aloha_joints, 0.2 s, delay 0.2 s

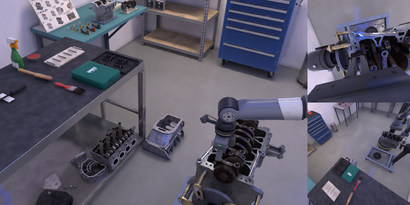R joints -18 53 46 0 80 -167, 632 189 1017, 0 0 -100, 10 -100 1, 13. Torso joints 530. Base. Camera 480 1025 1864, 37 -71 -60, -88 -48 2
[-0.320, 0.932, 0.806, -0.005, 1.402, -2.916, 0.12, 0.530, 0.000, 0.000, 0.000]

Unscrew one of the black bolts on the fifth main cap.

[-0.322, 0.933, 0.804, -0.005, 1.404, -2.915, 0.26, 0.530, 0.000, 0.000, 0.000]
